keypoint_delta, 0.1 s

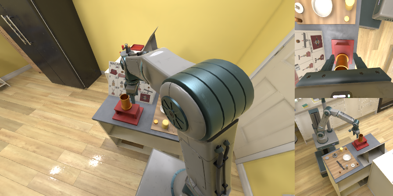R -75 439 402, 0 100 0, -17 0 -99, 60. Camera 1465, 0 74 67, 100 0 0

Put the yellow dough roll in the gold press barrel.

R557522476478500500525500499
